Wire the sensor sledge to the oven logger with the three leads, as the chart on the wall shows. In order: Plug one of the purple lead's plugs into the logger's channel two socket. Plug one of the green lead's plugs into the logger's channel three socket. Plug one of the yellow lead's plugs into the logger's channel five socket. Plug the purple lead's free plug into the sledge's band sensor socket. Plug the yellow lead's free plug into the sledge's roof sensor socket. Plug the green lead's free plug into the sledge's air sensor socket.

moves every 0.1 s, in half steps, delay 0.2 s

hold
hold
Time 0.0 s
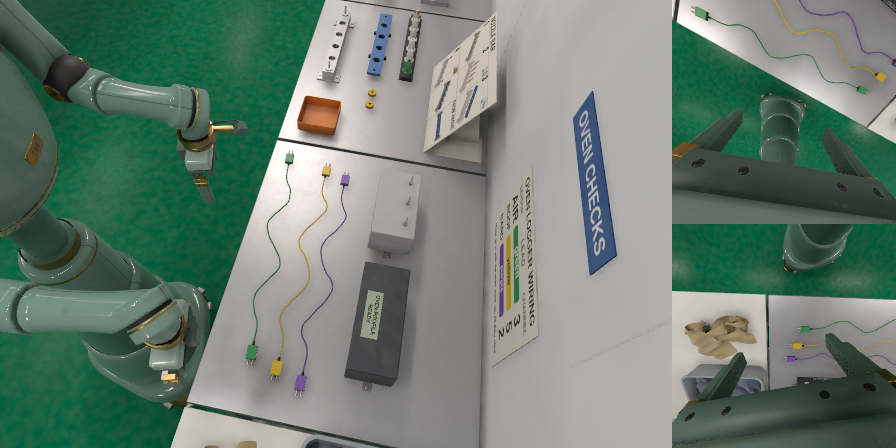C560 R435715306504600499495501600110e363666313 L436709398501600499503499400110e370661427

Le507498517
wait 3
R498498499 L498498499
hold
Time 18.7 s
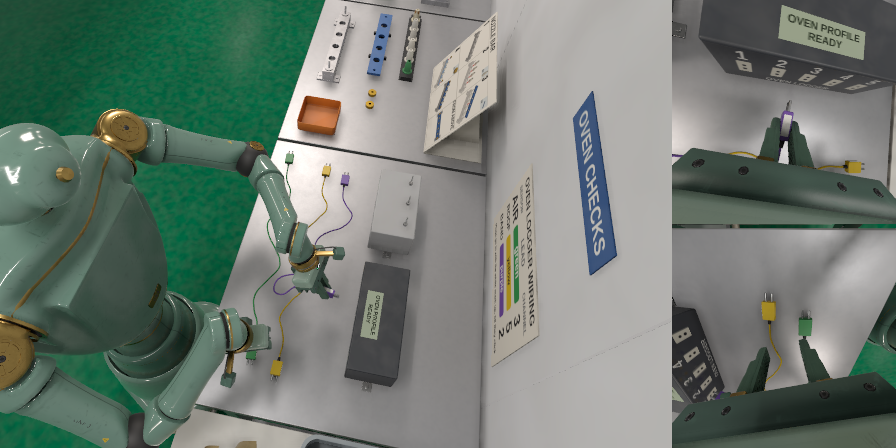C560 R460766321519597515402519495042e407749270 L503770354540588476468490406012e451731433

R480528495491514518500e519468480 L536534495505496494500
R486530498493510514500e514480489 L536522495
R490524497496506509500e508488493 L527510495500500500500
hold
hold
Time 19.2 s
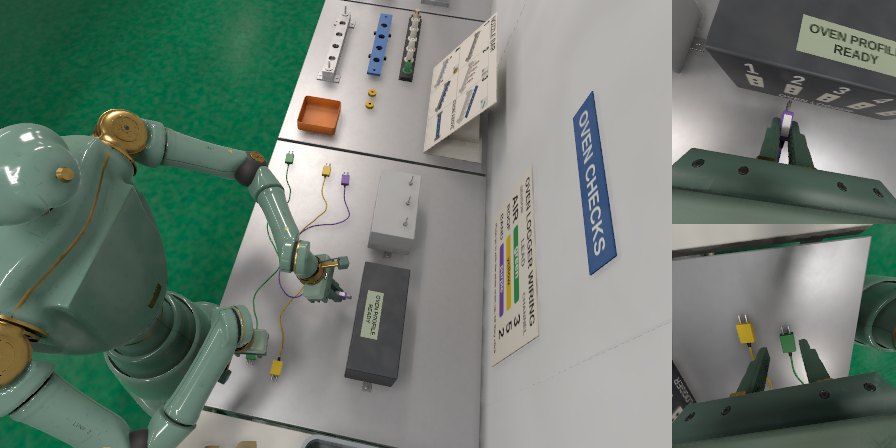C560 R454774320503600504400503508042e412740263 L512779355550586489477501403012e451733427

R499498502 L497498501
hold
R499508502502502501500 L500498500
R499526502502504501500 L504498497
R499538502500504500500 L506496496
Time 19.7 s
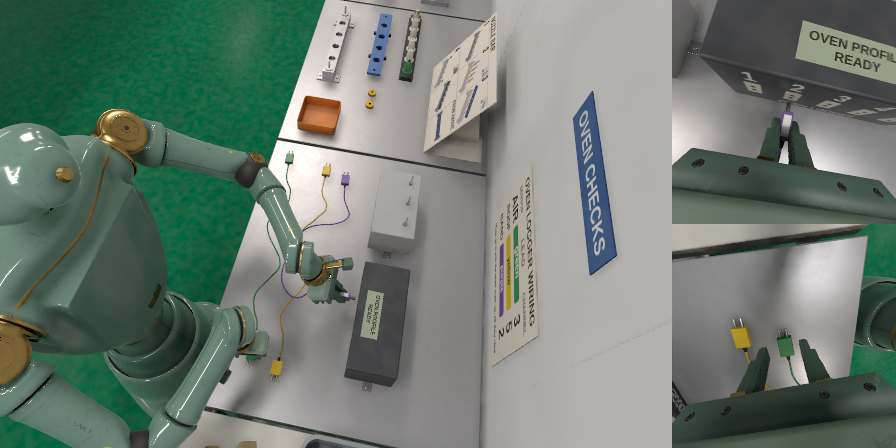C560 R453775320502600503400501509042e413739263 L513779355550586488476500403012e452733426

R499540502 L510496498
R499534502 L512496497
R500524500 L515498496
R500512500 L514498498
hold
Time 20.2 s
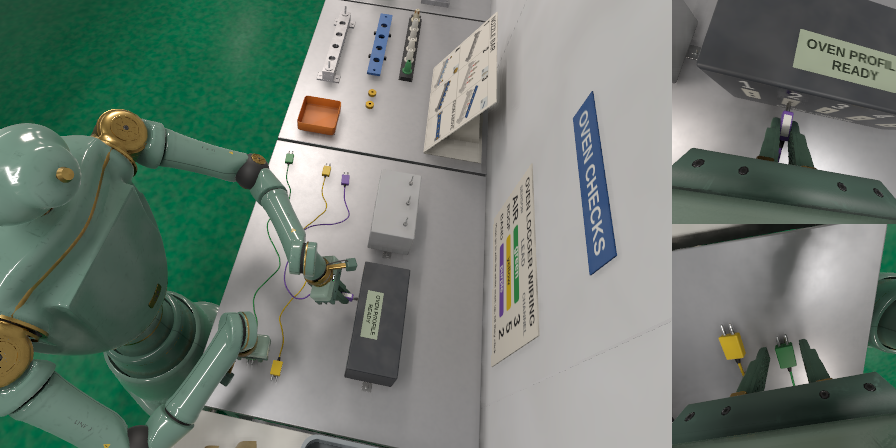C560 R453784320501600504401501512042e409745265 L516779354550586488476500403012e453732424

hold
hold
L509496500
L516496499
R500500500 L520496496
L521496497
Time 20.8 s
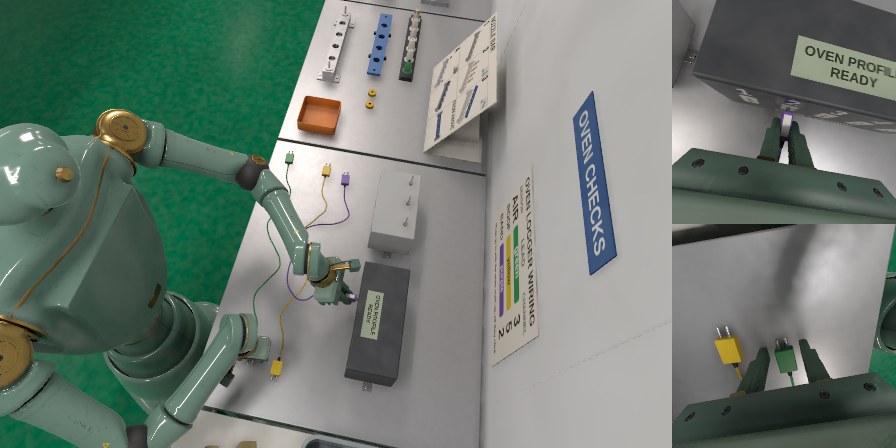C560 R453786320502600504401501512042e408746266 L517779354549586488476500403012e453731423

hold
L516496499
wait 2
L509496500
R503502499500502500460 L502498501500498496516
R500500500500502500460
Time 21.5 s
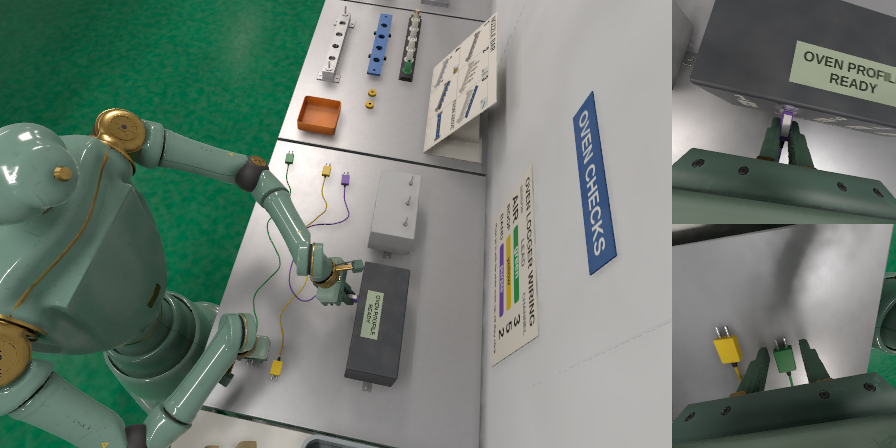C560 R453786320502600504401501512042e408746266 L518779354549587488476500403012e453731422

R497500501500500500460 L500498500
hold
R500498500
R500498500500500500460
hold
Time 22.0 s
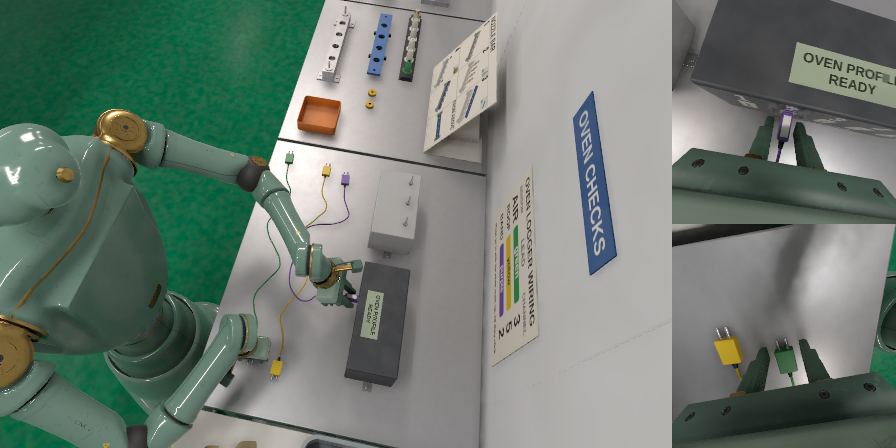C560 R453786320502600504401501512040e408746266 L519779353550586489477501403028e453731422

hold
R500496500 L497494501
R502474501502498496500e504494495 L485472504499502502500
R504452502503494493500e510484489 L471450506496504503500
R507446503507488486500e504488487 L470452501491512509500
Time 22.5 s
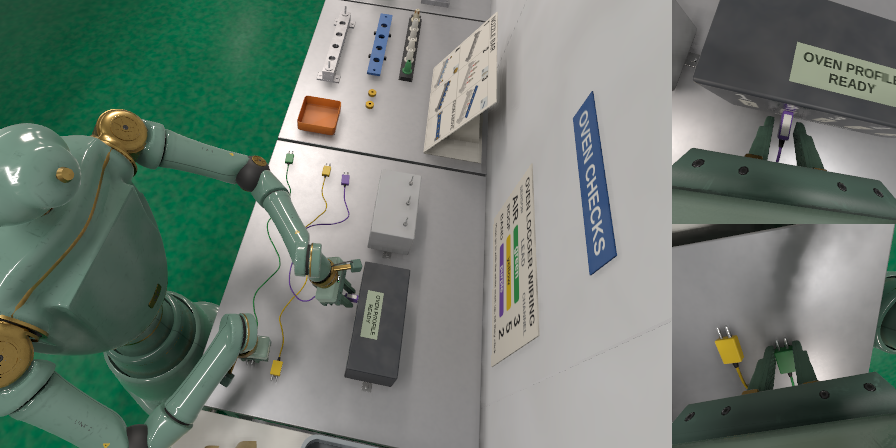C560 R453786320502600504401501512024e408746266 L518778354550586489477501403028e453731423

R514452507510484480500e494500490 L475466497485518517500
R524462514511482477500e489510504 L474472494481522520500
R535466519511482477500e491516514 L473474496481524520500
R538470523509480476500 L471474495481524520500
R537474525510480474500 L470472494481522520500
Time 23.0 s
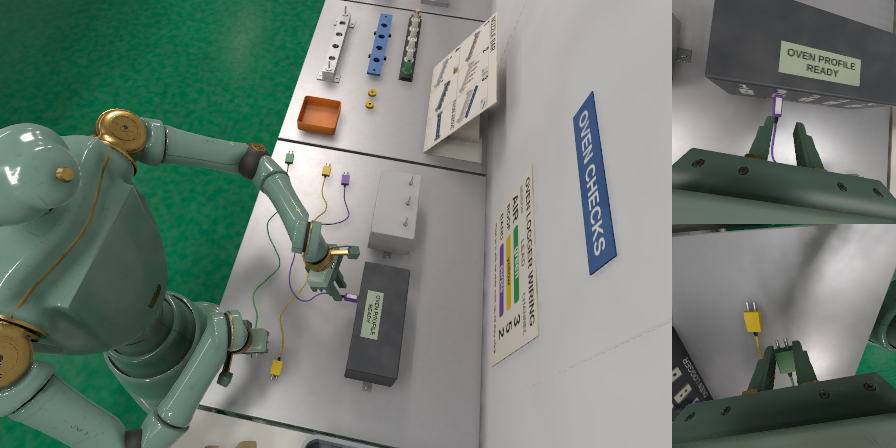C560 R457774322516598512401516501024e408745264 L511768353539588474465488407028e453728430

R538476527513482473500 L468472493481522520500
R541476526512482475500 L467474495481522520500
R541478526510482474500 L468474498481522520500
R542478527510482474500 L469474496481524522500
R542476529512480475500 L467474495481524522500
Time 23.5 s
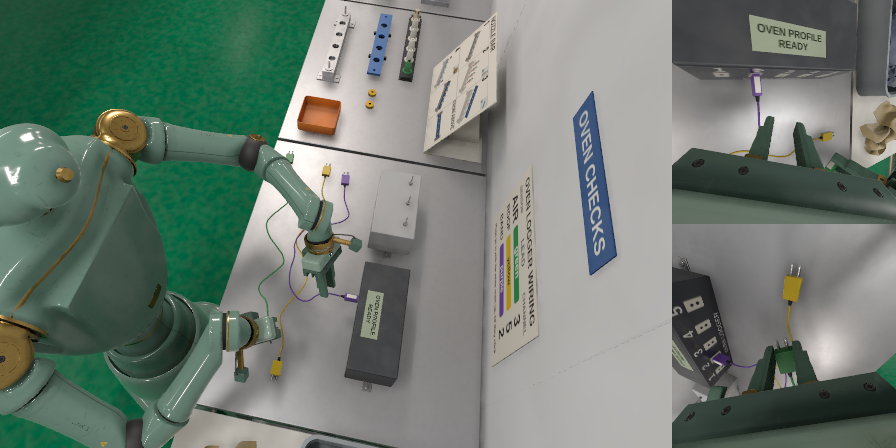C560 R469766329535589528410541485024e406749269 L501759351512586451450463422028e453727436

R540476528512480475500 L466474492481522520500
R538478527512482475500 L466478492481522520500
R539480525512482475500 L465480490482522518500
R539480525512482475500 L466490483486518515500
R535482524511484477500e498506514 L469500481489514513500
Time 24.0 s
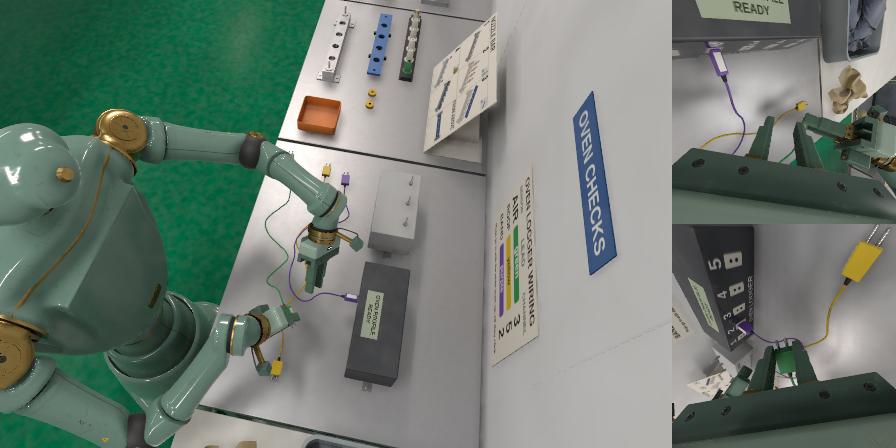C560 R481760337548575545426562475024e406750272 L491752349484575436444440443028e453726437

R523490513507490486500 L482502487
R506496505
hold
hold
hold
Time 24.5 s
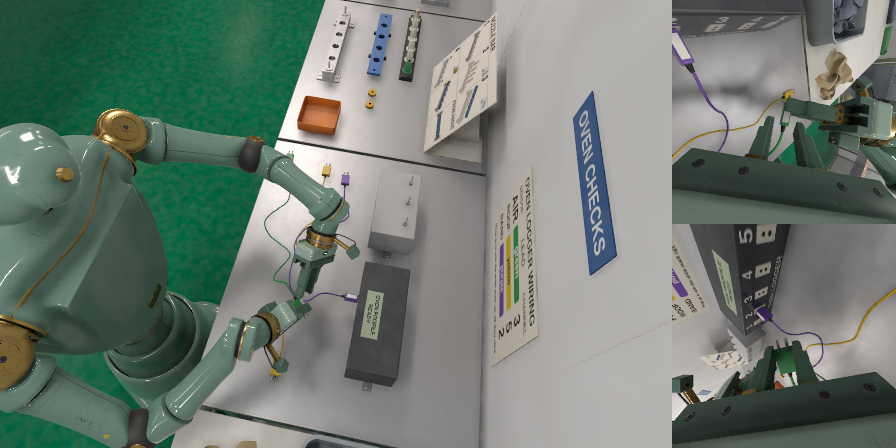C560 R487757341553566554437573472024e406751274 L486752346474570433444433451028e453727435

L492512489500502500500
L485522481
L484524477
L488522479
L490516484
L494510488
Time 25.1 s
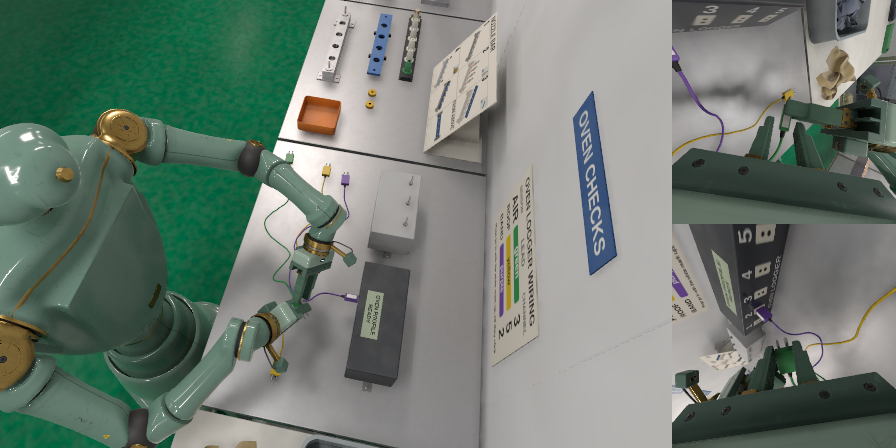C560 R487757341553566554437573473024e405751274 L483755343473570434444433452028e452730433

L496506494
hold
hold
L499498502500500500472
hold
